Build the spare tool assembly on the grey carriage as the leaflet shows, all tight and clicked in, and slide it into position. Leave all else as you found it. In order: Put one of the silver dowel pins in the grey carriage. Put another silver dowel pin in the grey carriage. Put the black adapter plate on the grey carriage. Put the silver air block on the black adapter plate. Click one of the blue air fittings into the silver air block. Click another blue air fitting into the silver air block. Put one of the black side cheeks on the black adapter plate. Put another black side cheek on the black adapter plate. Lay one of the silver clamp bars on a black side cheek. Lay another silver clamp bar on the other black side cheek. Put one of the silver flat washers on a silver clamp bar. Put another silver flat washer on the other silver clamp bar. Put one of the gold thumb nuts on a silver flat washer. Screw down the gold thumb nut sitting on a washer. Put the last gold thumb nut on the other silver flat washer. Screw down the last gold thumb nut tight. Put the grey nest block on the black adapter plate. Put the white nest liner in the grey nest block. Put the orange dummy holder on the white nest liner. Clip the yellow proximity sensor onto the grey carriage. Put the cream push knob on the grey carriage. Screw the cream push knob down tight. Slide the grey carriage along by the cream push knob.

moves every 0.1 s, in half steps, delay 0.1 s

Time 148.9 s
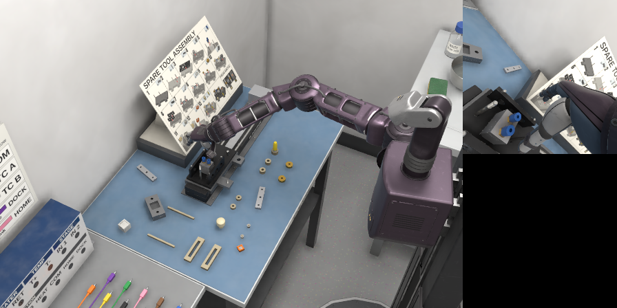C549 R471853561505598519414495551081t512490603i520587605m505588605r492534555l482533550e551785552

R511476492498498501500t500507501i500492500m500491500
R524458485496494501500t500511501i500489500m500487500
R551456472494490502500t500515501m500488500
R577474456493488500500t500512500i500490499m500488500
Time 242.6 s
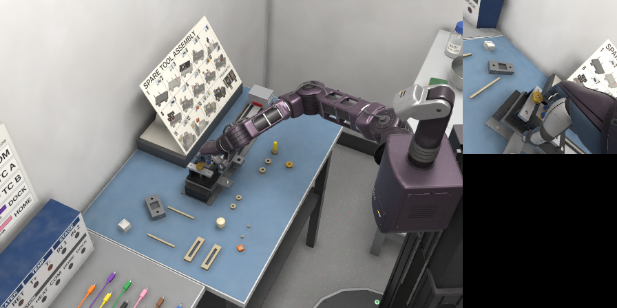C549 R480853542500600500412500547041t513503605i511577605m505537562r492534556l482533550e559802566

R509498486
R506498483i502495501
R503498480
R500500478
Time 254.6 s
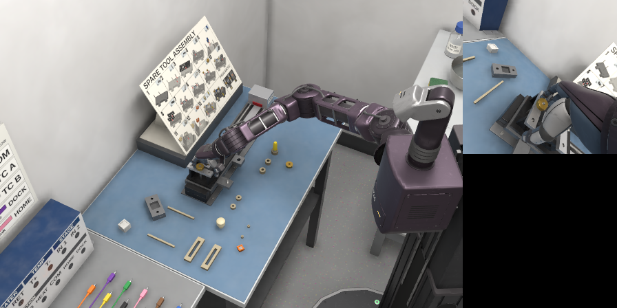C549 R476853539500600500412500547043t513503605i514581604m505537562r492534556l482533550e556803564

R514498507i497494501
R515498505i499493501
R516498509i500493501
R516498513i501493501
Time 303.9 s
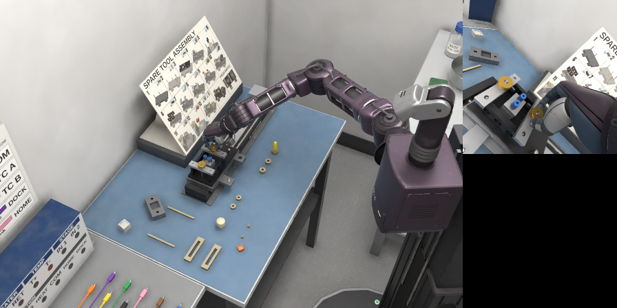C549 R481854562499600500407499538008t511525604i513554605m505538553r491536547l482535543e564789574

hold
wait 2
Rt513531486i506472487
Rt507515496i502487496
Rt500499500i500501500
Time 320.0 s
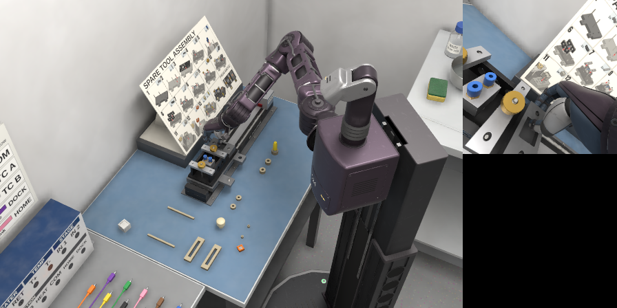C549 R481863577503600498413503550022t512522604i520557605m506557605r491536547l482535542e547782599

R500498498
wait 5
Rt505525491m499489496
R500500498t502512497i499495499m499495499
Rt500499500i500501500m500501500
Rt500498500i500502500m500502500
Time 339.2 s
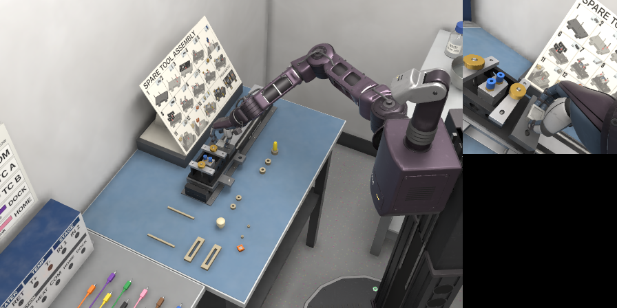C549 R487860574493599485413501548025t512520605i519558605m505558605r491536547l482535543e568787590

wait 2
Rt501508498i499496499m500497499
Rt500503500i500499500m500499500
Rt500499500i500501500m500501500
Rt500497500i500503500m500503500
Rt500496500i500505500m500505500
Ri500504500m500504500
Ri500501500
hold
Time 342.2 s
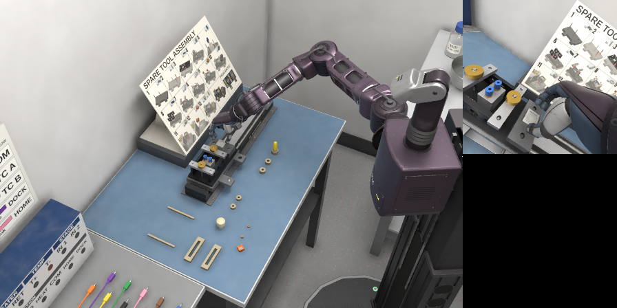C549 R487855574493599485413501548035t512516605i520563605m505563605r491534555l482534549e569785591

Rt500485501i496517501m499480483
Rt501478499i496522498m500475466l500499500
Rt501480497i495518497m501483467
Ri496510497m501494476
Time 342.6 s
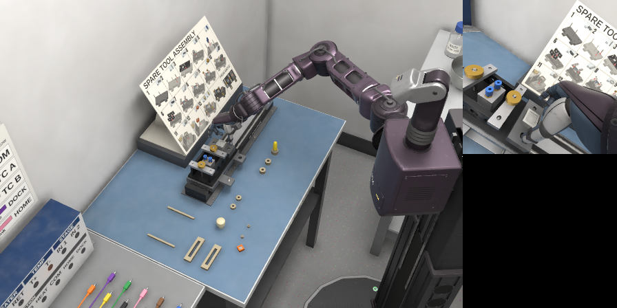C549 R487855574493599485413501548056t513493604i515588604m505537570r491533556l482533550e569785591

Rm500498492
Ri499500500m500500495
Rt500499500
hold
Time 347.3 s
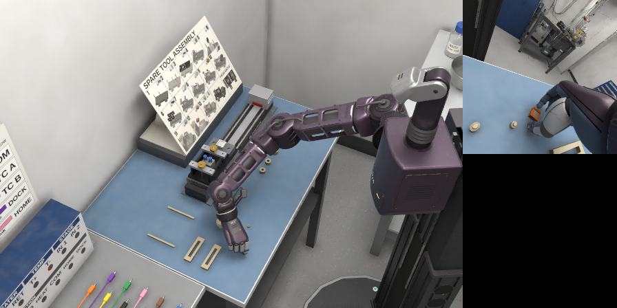C549 R502883485501600497547497412014t513521604i513558605m505537562r491534556l482533550e536811539

Rt500504500i500497500
Rt500503500i500497500
Rt500503500i500497500
Rt500504500i500497500
Rt499500500i499500500
Rt500504499i500496499m500500499r500500499
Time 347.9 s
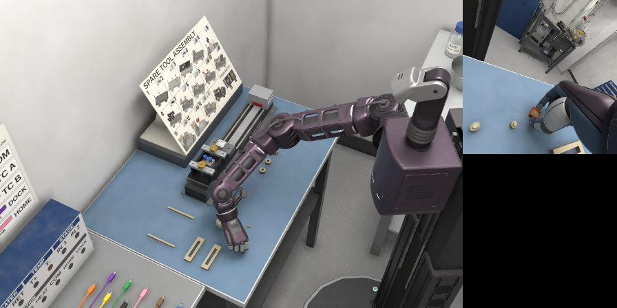C549 R502883485501600497547497412007t512526605i513555605m505537562r491534555l482533550e536811539

Rt500505498i500495498m500500497r500500497l501500498
Rt501506498i501494498
R503496497m500500497
R503490497i501495499m500500497r500500498l500500498
R501484497r500500498
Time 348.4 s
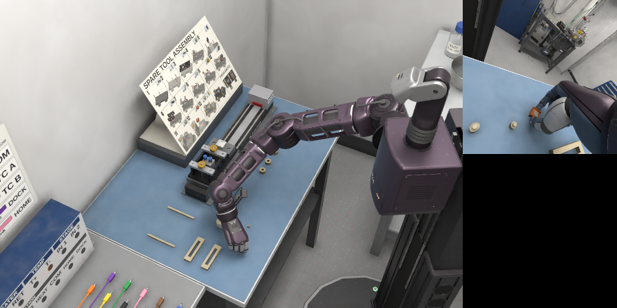C549 R502882485501600497547497412006t513527604i513554605m505537558r492534553l482533547e536810540

R502482499m500500498r500500498
R502478499
R502478499r500501498l500501499
R501484497
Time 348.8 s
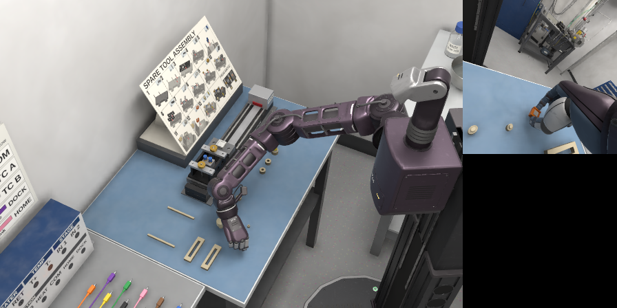C549 R502878485501600497547497412006t513527604i513554605m505537556r492534551l482533546e535808542

R501492497
hold
hold
hold
R499490520500508500500
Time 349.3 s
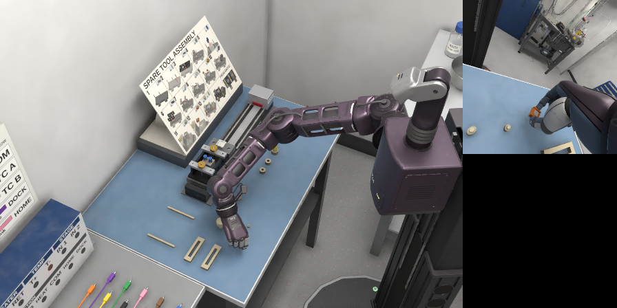C549 R502877485501600497547497412006t513527604i513554605m505537556r492535550l482534545e535808542

R494480545500514500500
R489470573500522500500
R487464589500526500500e524470579
R486456602500532500500e531464587
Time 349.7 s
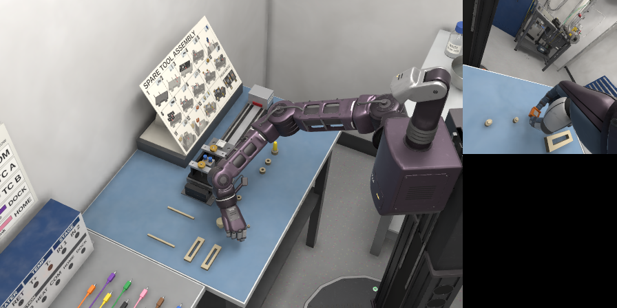C549 R500872498501600497535497406006t513527604i513554605m505537556r492535550l482534545e539804554

R482452610502534499500e536462583
R483450616502536499500e544466580
R481450617500536500500e544466571
R483450616500536500500
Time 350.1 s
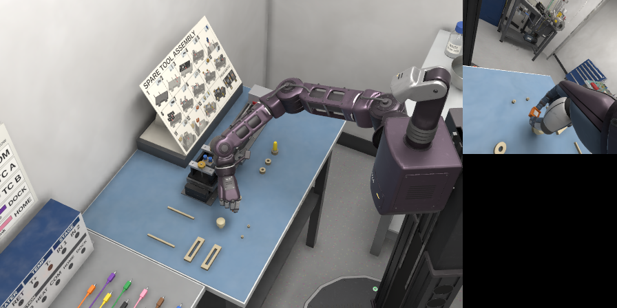C549 R497864518500600498514498401006t513527604i513554605m505537556r492535550l482534545e547797571

R482452614500536500500
R481452617500536500500
R483452616500536500500
R482456614502534499500e526474529
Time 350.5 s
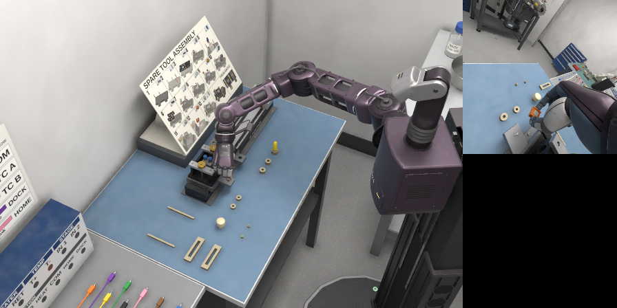C549 R492854541500600497489497401006t513527604i513554605m505537556r492535550l482534545e555792580

R483464612502532499500
R484476603500530500500
R488490590500528500500
R490510575502524499500
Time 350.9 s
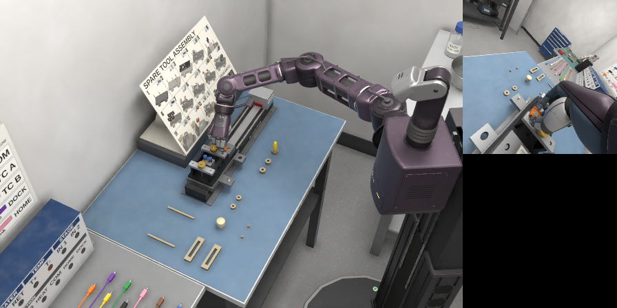C549 R489848564499600497467497406006t513527604i513554605m505537556r492535550l482534545e558789583

R492526557503520501500
R495536532503516501500
R497536514502512499500
R500524504500508500500
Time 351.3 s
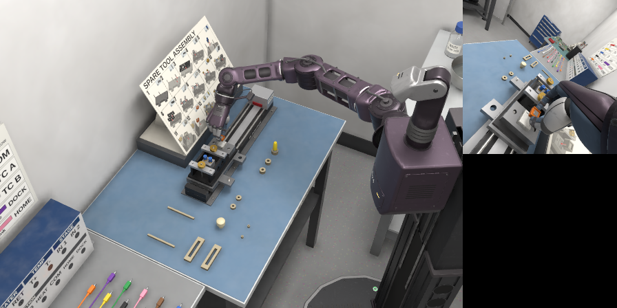C549 R487854574499600498454497411006t513527604i513554605m505537556r492535550l482534545e557793582

R502510499
hold
hold
hold
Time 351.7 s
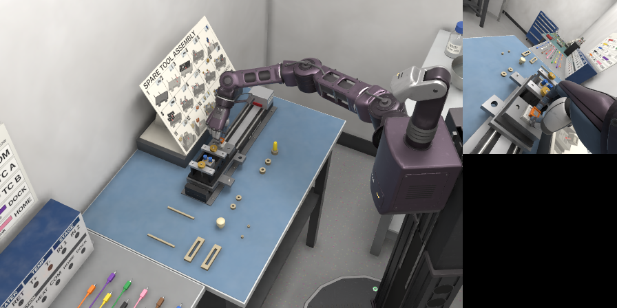C549 R487856574499600497453497412006t513527604i513554605m505537556r492535550l482534545e557794581

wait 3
R502500495
R502504495
R502504495
R501504497
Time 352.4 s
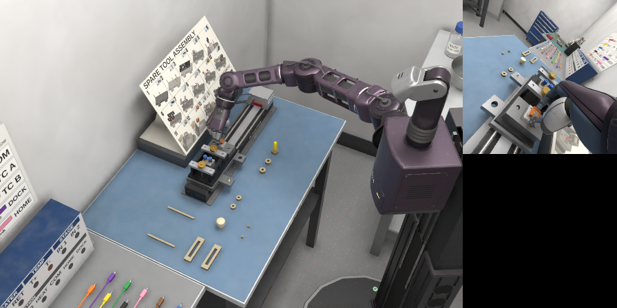C549 R487857574499600497453497412006t513527604i513554605m505537556r492535550l482534545e557794581

R502504499
hold
R500500496
hold
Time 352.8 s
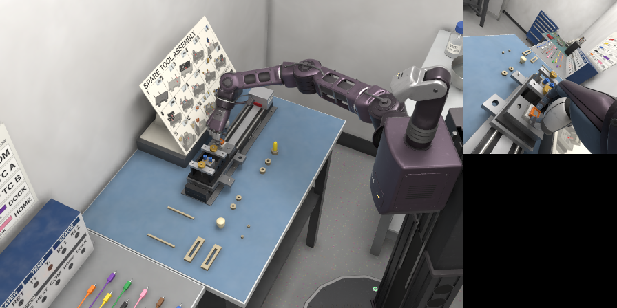C549 R487858574499600497453497412006t513527604i513554605m505537556r492535550l482534545e557794581

R502500495
R505500496
hold
R502498499
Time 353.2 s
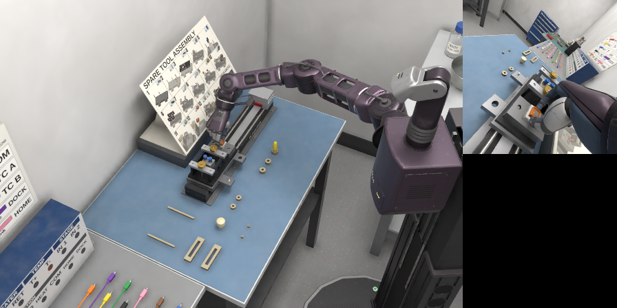C549 R487858574499600497453497412006t513527604i513554605m505537556r492535550l482534545e557794581

hold
hold
hold
Rt500502500i500497500
Rt500501500i500500501
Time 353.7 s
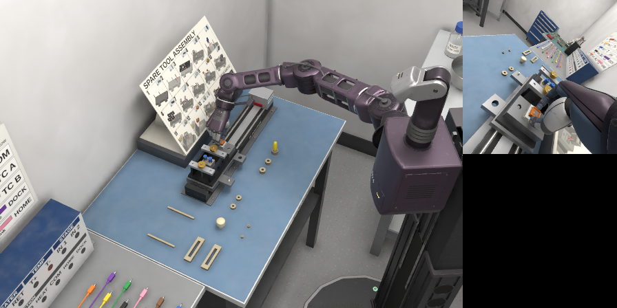C549 R487858574499600497453497412006t513527604i513554605m505537556r492535550l482534545e557795581

Rt500498500i500502500
Rt500497500i500502500
Rt500498500i500502499
Rt500497500i500501500m500500501r500500501
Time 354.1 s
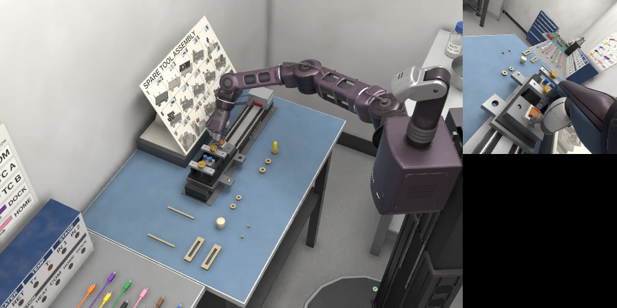C549 R487858574499600497453497412009t513525604i513556605m505537556r492535550l482534545e557795581

Rm500499503r500500502l500500501
Rt500497500r500500503l500500502
Rm500499503l500500503
Rm500500502
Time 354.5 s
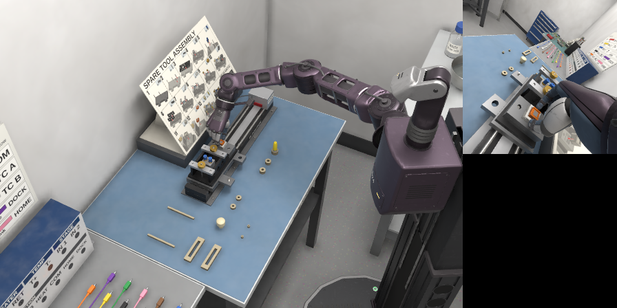C549 R487858574499600497453497412012t513521604i513557605m505535560r492535552l482534548e557795581

Ri499500500m500500502r500500502
Rl500500501
R503494497m500501501
R503488497m500501501r500500501
R502480499
R502470499m500501501r500499501
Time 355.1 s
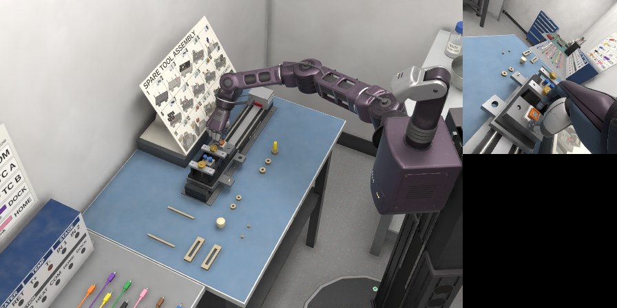C549 R487856574499600497453497412013t512521604i512557606m505536561r492535554l481534549e557794582

R502472499
R501482497
Rl501499501
hold
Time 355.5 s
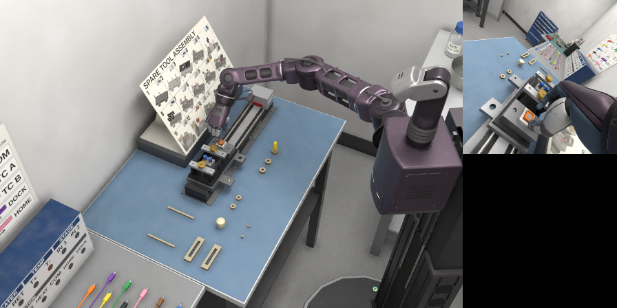C549 R487852574499600497453497412013t512521604i512557605m506537562r492534555l482533550e558792583

hold
hold
R527506503500504500500t500499500i500501500e525490520
R550514508500508500500
R579520517501512502500
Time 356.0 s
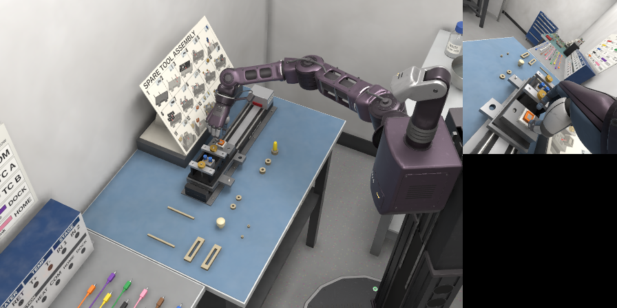C549 R491854575499600498450497413014t512521604i512558606m505537562r492534555l482533550e563790586

R593526520501514502500
R607530521498516501500
R609532520498516501500
R604532520498516501500
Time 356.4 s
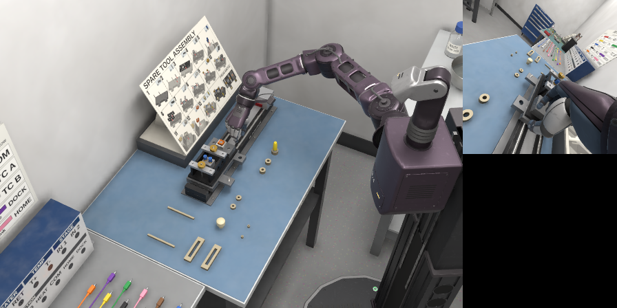C549 R508859579498600497443497418015t512520604i512558606m505537562r492534555l482533550e582787595

R595528517500514500500
R579524517499512498500
R568520515499510498500
R556516511498508501500
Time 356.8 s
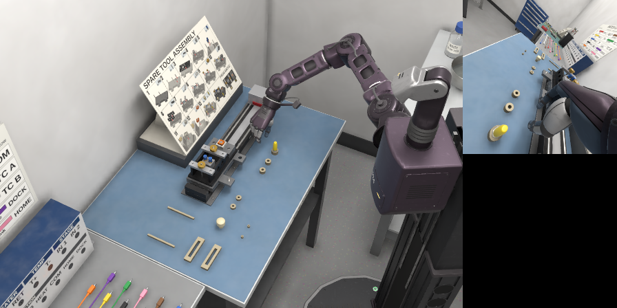C549 R528865583497600497434496425015t512520604i512558606m505537562r492534555l482533550e594782598

R543514507498506501500
R525508503500504500500
hold
hold
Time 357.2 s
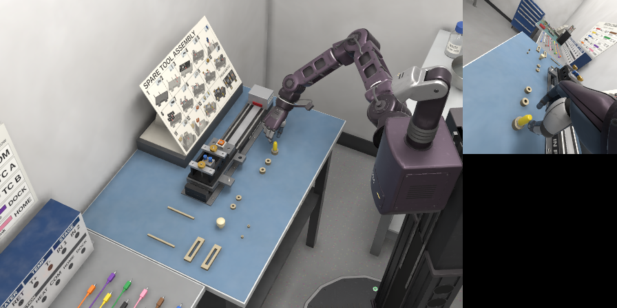C549 R534867584497600497432496427015t512520604i512558606m505537562r492534555l482533550e598780599

hold
hold
hold
R499516498
R499532498
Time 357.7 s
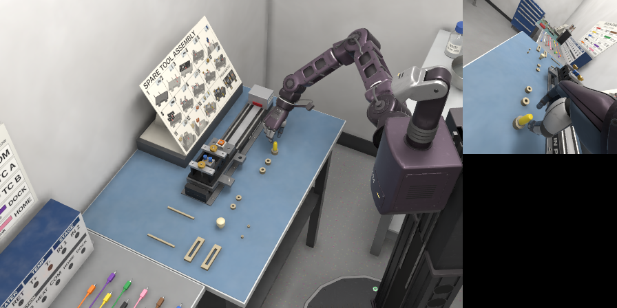C549 R534868584497600497432496427015t512520604i512558606m505537562r492534555l482533550e597781599

R499536498
R499526496
R501516497
R501510497
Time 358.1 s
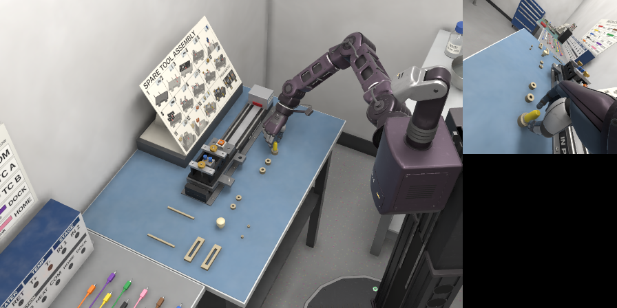C549 R533874584497600497432496427015t512520604i512558606m505537562r492534555l482533550e594784598

hold
hold
hold
Rt500504500i500494500
hold
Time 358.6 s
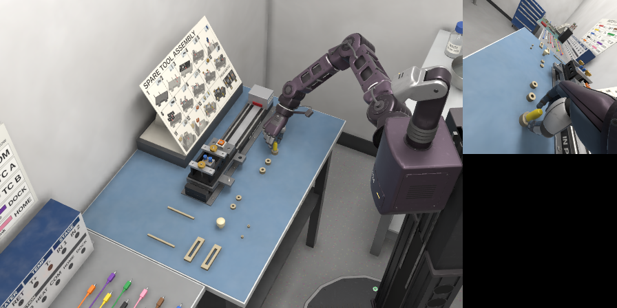C549 R534875584497600497432496427013t512521604i512557606m505537562r492534555l482533550e594784598

Rt500504500i501494500
Rt500504500i501493500
Ri501494500
Rt500503500i501494500
